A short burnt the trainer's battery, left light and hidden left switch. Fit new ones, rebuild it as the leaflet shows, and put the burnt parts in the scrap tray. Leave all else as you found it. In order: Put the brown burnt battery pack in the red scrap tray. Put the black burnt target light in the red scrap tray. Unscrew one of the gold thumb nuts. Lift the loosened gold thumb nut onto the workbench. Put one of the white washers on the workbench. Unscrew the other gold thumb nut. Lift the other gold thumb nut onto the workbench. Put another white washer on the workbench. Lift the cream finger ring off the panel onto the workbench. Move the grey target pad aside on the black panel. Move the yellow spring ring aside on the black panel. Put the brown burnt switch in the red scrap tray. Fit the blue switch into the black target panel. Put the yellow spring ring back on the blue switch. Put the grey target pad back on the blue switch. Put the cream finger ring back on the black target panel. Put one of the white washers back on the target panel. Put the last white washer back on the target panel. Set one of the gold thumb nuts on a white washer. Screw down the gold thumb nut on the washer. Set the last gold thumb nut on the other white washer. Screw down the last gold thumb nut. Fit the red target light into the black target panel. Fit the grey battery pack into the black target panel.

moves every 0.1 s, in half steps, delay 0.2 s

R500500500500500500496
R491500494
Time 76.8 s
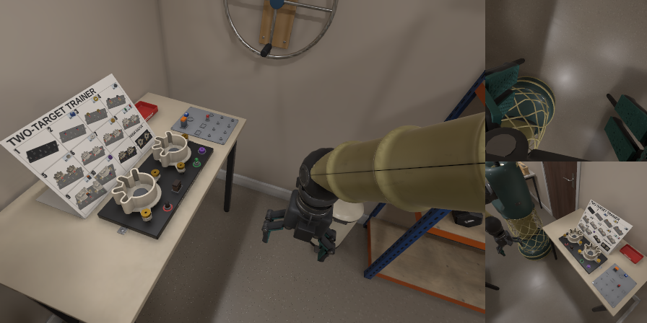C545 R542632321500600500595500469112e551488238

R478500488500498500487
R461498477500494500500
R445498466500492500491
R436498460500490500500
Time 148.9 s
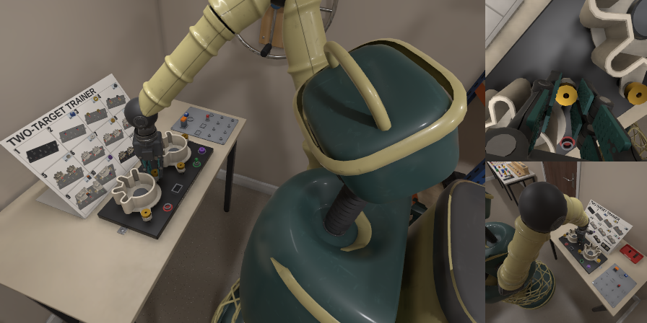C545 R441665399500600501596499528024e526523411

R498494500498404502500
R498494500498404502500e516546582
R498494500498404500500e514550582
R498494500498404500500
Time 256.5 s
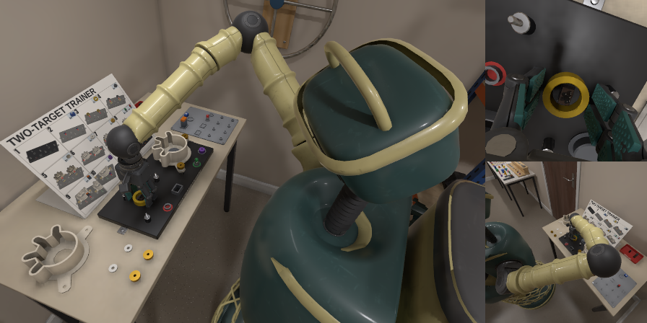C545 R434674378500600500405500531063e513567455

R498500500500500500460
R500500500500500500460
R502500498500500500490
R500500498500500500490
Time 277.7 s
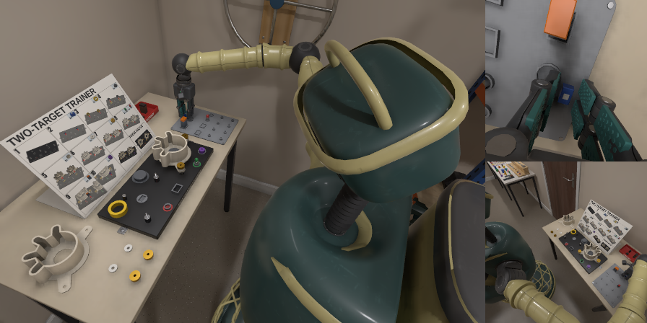C545 R451677504500600500405500531023e568596488

hold
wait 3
R500492500
R500482498
R501466496e504494499
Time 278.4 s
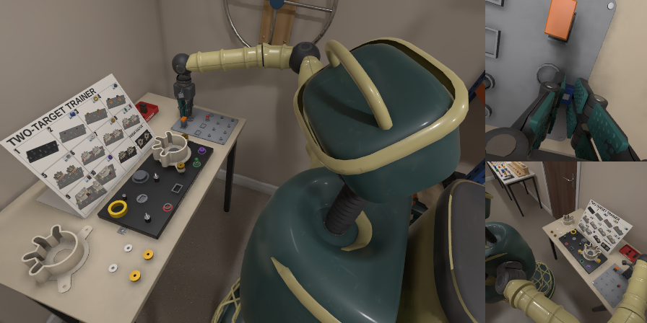C545 R451677504500600500405500531013e568596488

R501450492e507490497
R504432480e509478494
R506420465e514470490
R509428441e516470491
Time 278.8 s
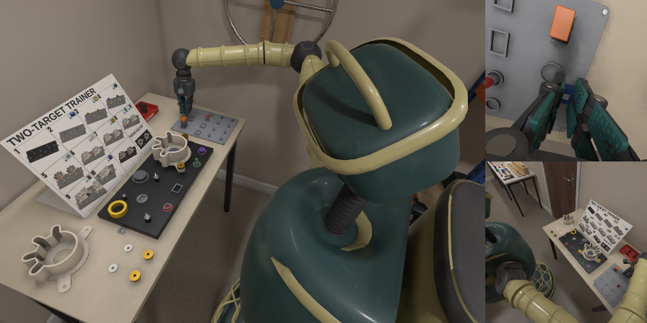C545 R452671504500600500405500531013e570594488

R511448419e516476493
R510458408e512476492
R509460406e508476491
R505470403e497478491
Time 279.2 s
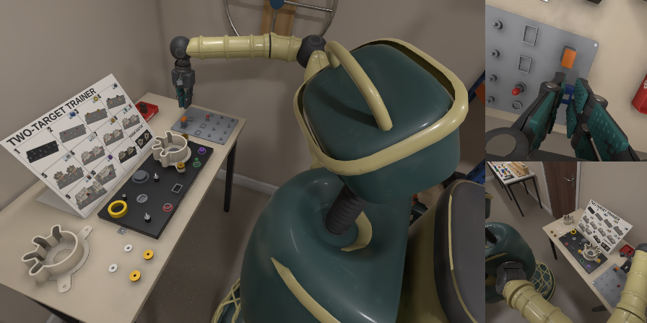C545 R453656491499600500405499531013e574588486

R499482402e490478490
R496490400e482476489
R494492397e475478490
R488496398e468476488
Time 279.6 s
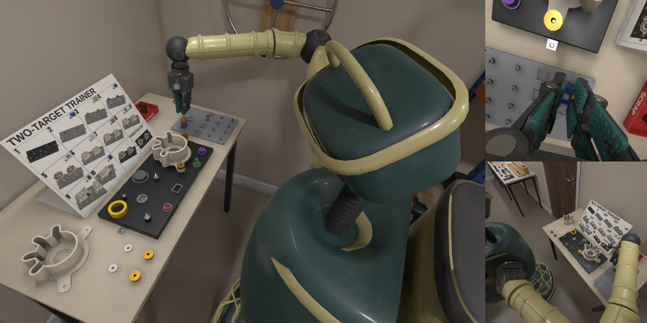C545 R455649470499600501405499531013e574583484

R483498400e460474485
R479500401e452476483
R477500400e447474480
R475502400e443472478
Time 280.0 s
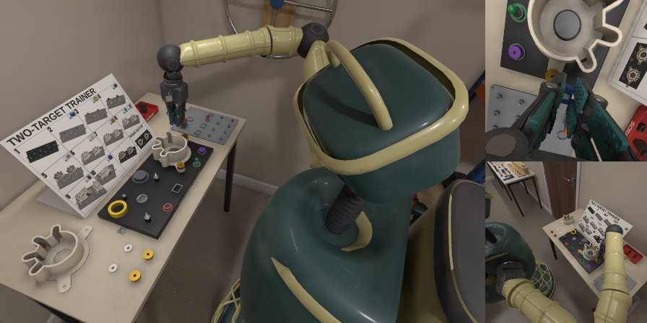C545 R452648448500600500405500531013e567577481

R475502402e441472475
R477504400e440474473
R477502400e439474469
R477502400e435476466
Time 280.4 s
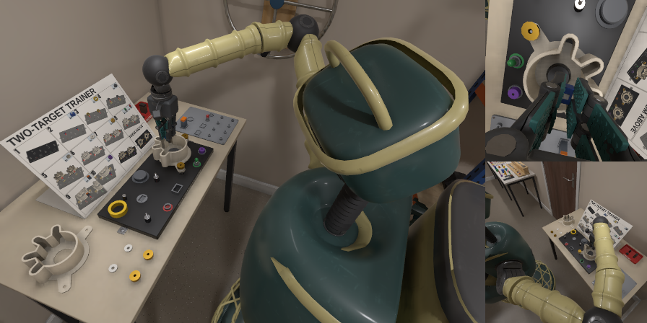C545 R447648426500600500405500531013e555571476

R477504402e433476464
R474518406e429482463
R473534410e425490462
R473540414e424496462
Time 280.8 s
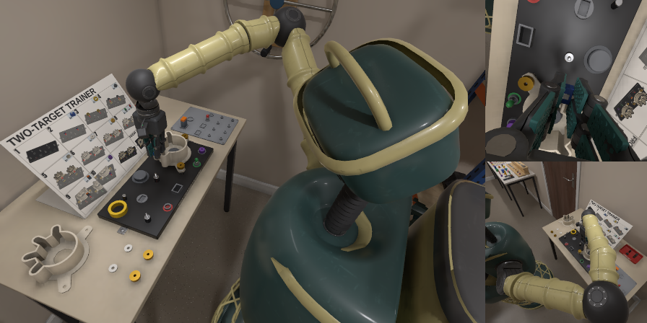C545 R442649405500600500405500531013e541564468

R474540416e426498460
R479542435e439504469
R485544457e453510477
R492544474e466514488
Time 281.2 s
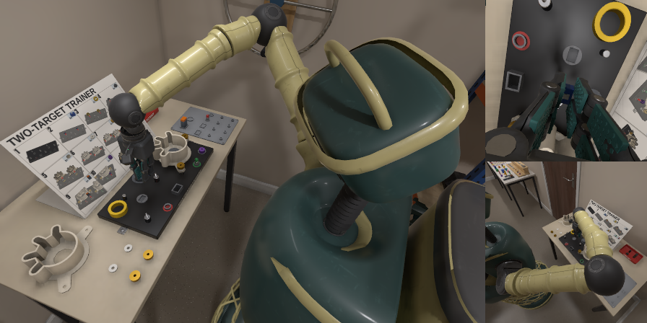C545 R436658384500600500405500531013e521563457

R495538483e475514493
R498532489e482512497
R499528496e488512500
R500518500
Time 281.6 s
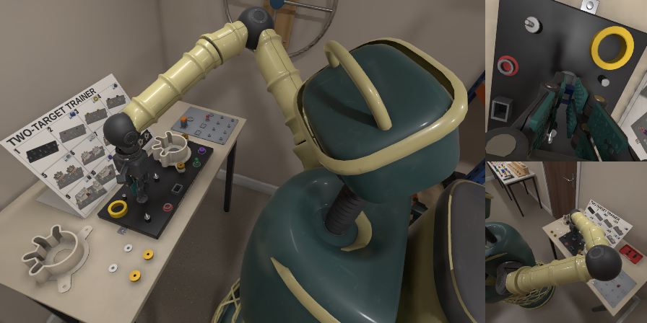C545 R435666379500600500405500531013e516565456

R500510502
R500504500
hold
hold
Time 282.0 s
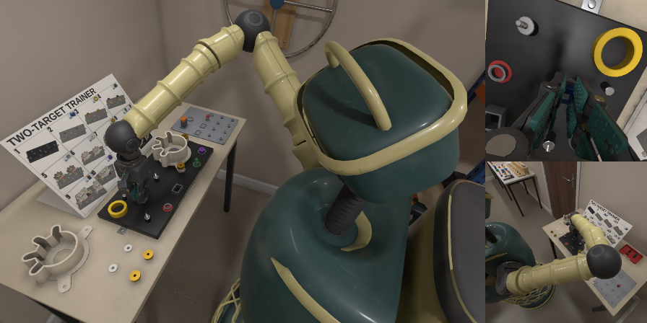C545 R434671378500600500405500531013e514566456

R500502500
hold
R500504500
R500506498
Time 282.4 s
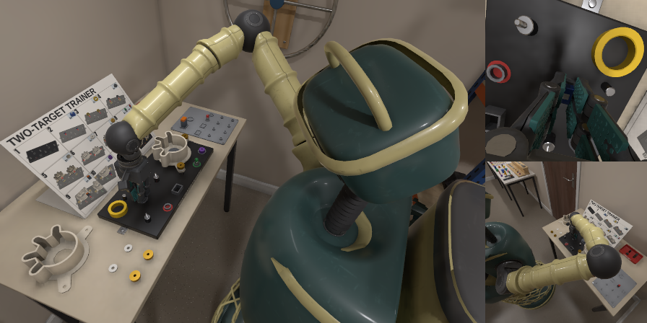C545 R434671378500600500405500531013e514567456

R500506498
R498506500
R500506500
R500506500
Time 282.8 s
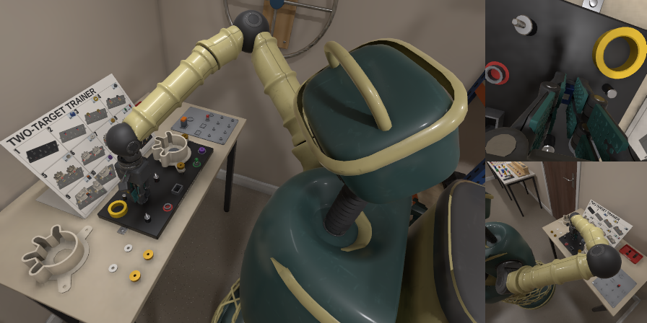C545 R434673378500600500405500531013e513567456

R500506500
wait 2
R500506498
R500508498
R500510498
R500512500
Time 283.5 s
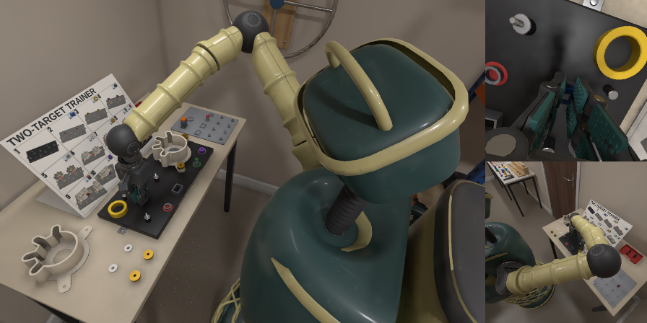C545 R434673378500600500405500531013e513567455

R500514500
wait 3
R500510500
R500506500
R500502500
R500500500
R500498500
hold
R500498498
hold
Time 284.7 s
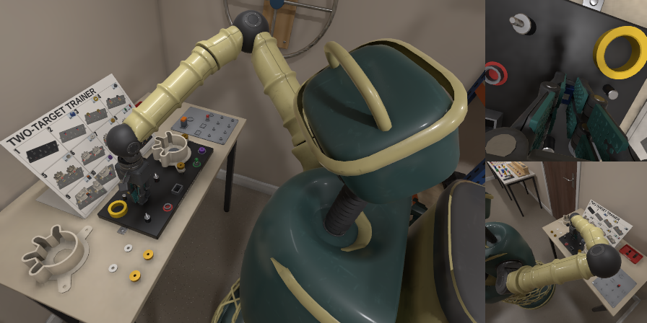C545 R434673378500600500405500531013e513567455

hold
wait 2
R500502500500500500514
R500502500500500500507
hold
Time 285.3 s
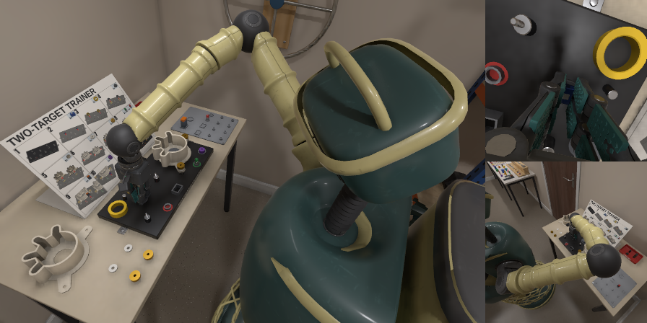C545 R434673378500600500405500531013e513567455

hold
hold
R500498500
R500496500500500500490
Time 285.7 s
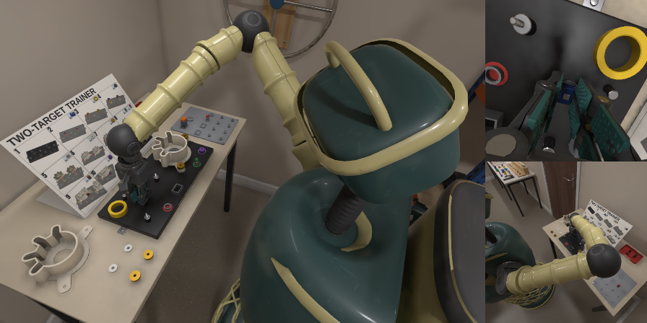C545 R434673378500600500405500531021e513567455

R500496500500500500480e500504502
Re500504502
hold
hold
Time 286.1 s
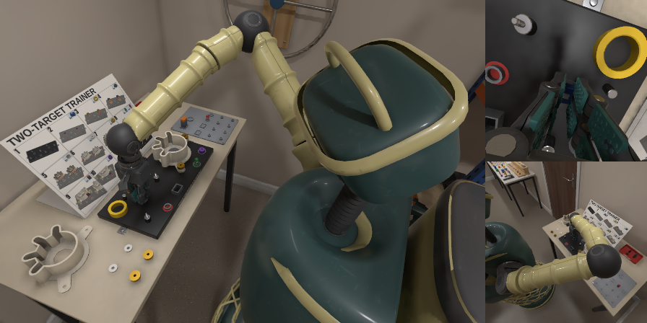C545 R434673378500600500405500531014e513567456

hold
R500496500
R500494498
R500490498
R498488500
hold
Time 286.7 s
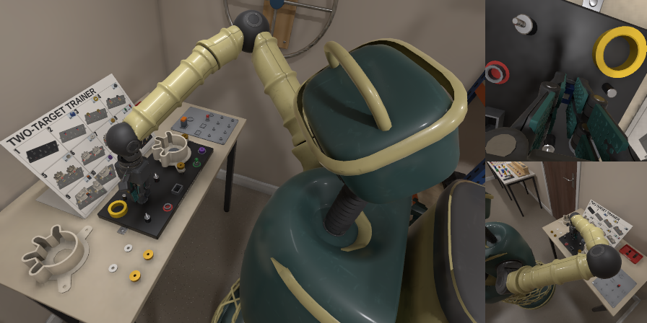C545 R435672378500600500405500531013e514567456

hold
R500504500
R500508498
R500510498
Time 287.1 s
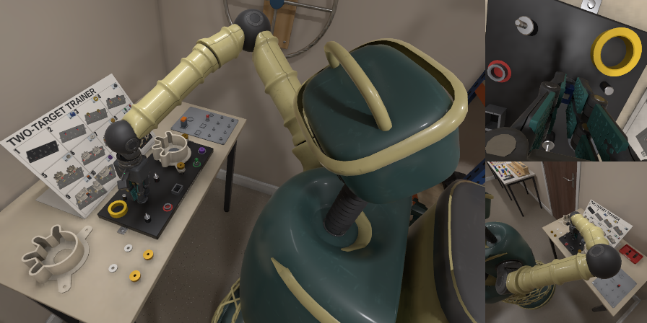C545 R434671378500600500405500531013e514566455

R500510500
R500510500
R500512500
R500514500e493510503
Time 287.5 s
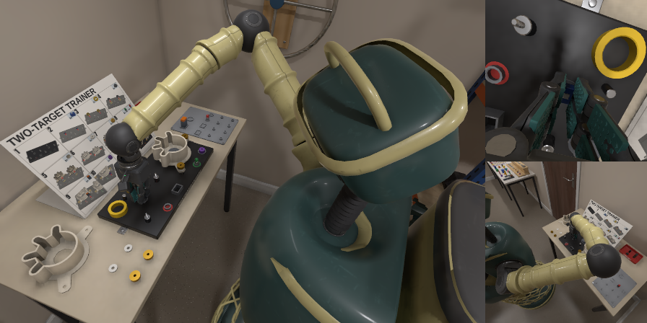C545 R434672378500600500405500531013e513567455

R500512498e493510503
R500514498e494508501
R500518498e494508499
R500520498e494510501
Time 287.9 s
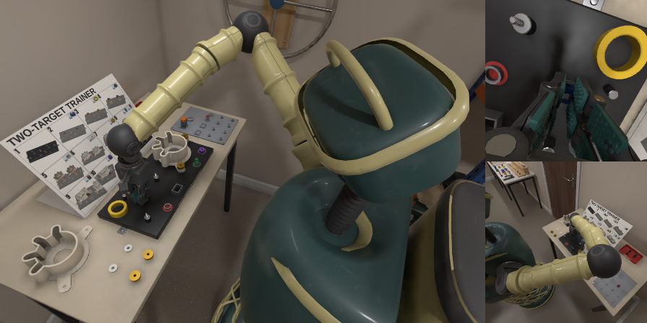C545 R435673378500600500405500531013e513567456

hold
hold
hold
R500516498
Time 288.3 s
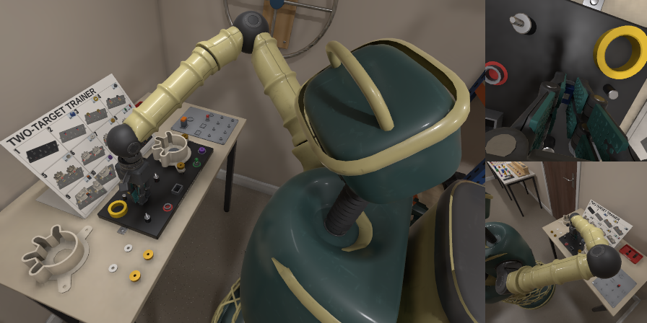C545 R435673378500600500405500531013e513568456

R498512498
R498508498
R498504498
R498502498
R498500498
R498498498
hold
hold
hold
R500496498
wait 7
R500494498
hold
hold
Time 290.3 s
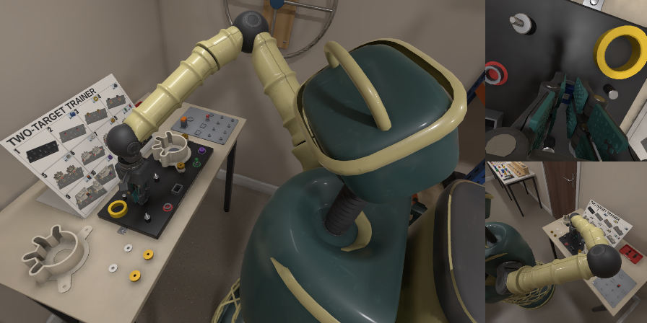C545 R435673378500600500405500532013e513567456

hold
hold
R500502500
R500506500
hold
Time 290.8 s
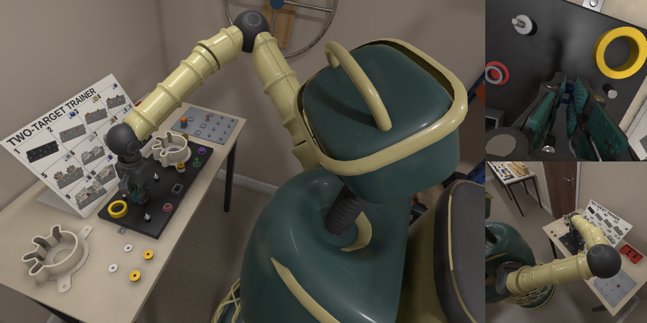C545 R435673378500600500405500531013e513567456

hold
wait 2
R500500498500500500514
R500500498500500500508
hold
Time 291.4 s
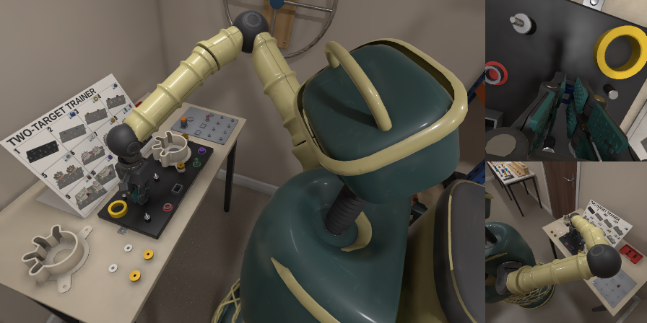C545 R435673378500600500405500531013e513567456

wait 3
R500500500
hold
R500498500
R498496500
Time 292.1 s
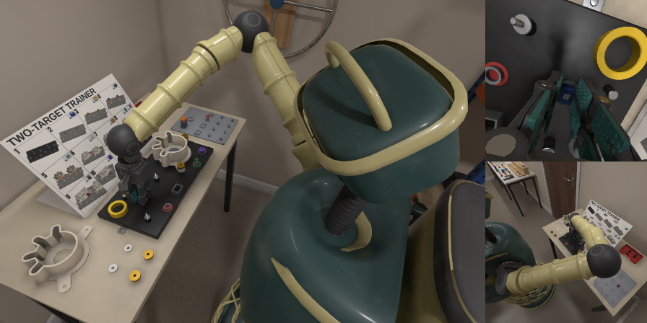C545 R435673378500600500405500531022e513567455

R498496498
R500496498
hold
hold
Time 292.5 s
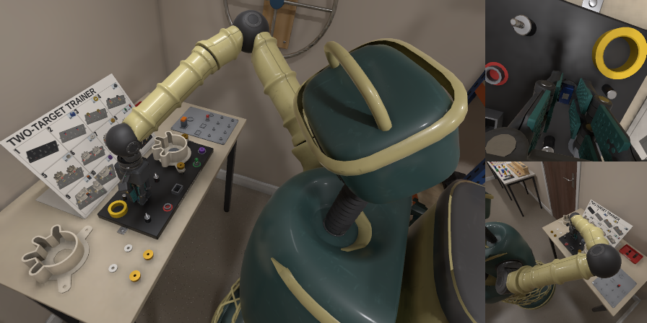C545 R434673378500600500405500531022e513567455

hold
R500500500500500500479
hold
hold
hold
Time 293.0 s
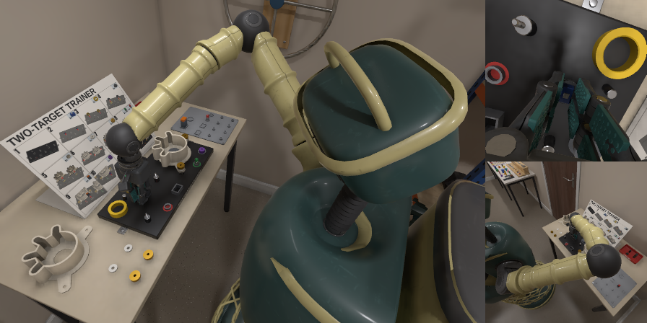C545 R434673378500600500405500531014e513567455

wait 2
R500498500
R500494500
R500488500
R500486498
hold
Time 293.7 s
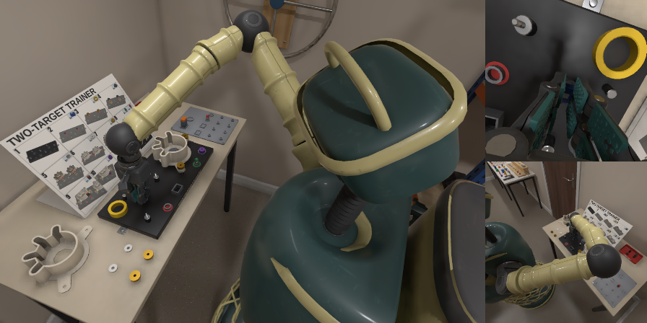C545 R434672378500600500405500531013e514567455

R500502500
R500508500
R500510498e494508501
R500510498e494508501
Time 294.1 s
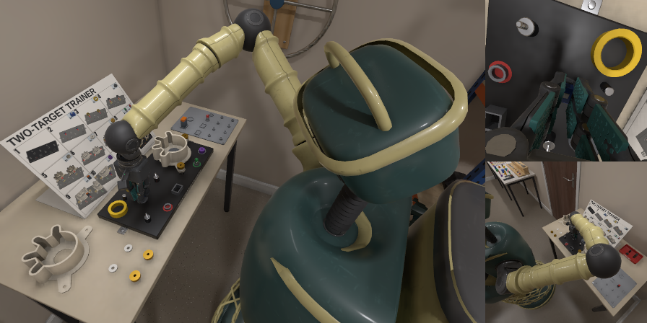C545 R434671378500600500405500531013e514566455

R500510500e496506501
R500510500e496506501
R500512500e494506499
R500516500e494506499
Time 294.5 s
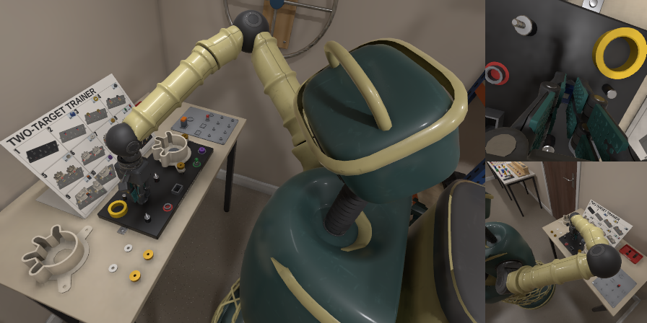C545 R434673378500600500405500531013e513567455

R500520500e494508501
Re492510501
R500522500
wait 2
R500516500
R500512500
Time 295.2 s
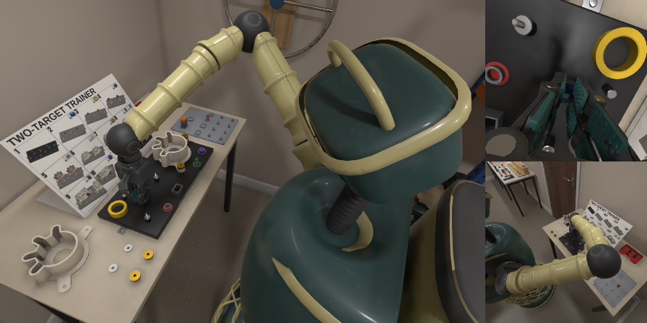C545 R434673378499600500405499531013e513567456

R500506500
R500502500
hold
R500500500
R500498500
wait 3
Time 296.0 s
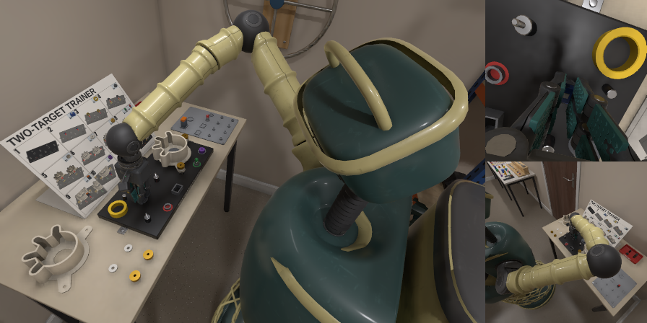C545 R434673378500600500405500531013e513567456

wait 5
R500498500500500498515
hold
hold
R500500498
hold
hold
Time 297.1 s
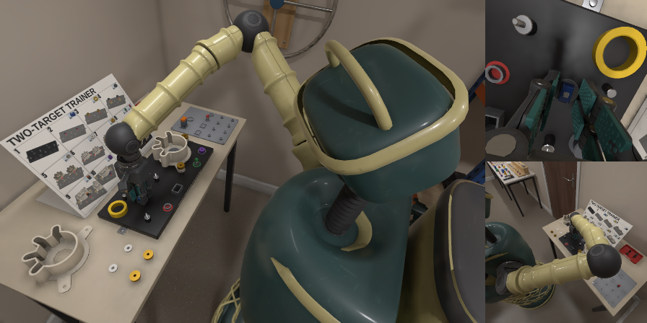C545 R434672378500600500405501531029e513567455

hold
R500494500500500500503
R500488498500500500511
R496480497
R493476495500500500510e503494496
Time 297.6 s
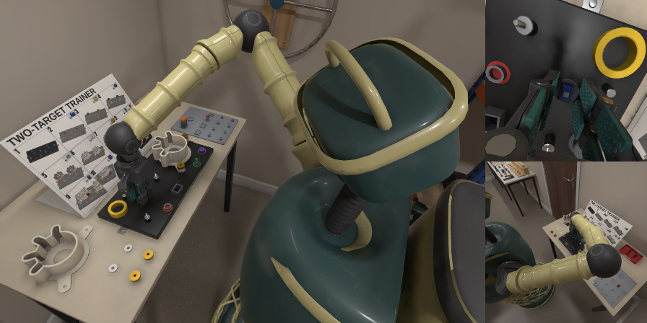C545 R434671378500600500405501531035e513567455

R484476487e492496490
R475482481502500500507e481496482
R466490474
R465498469500500500505
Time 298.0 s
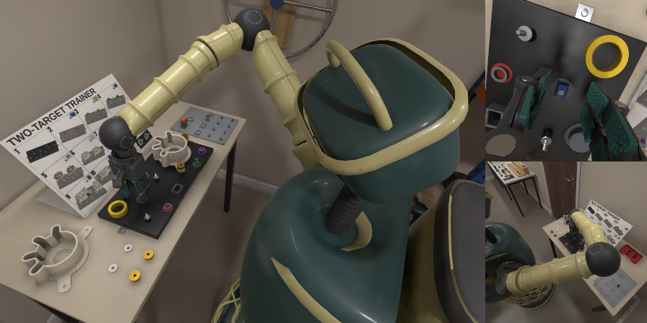C545 R432666376500600500405500531054e513565454

R463500471
R463502471
R470508476e469510482
R478516484
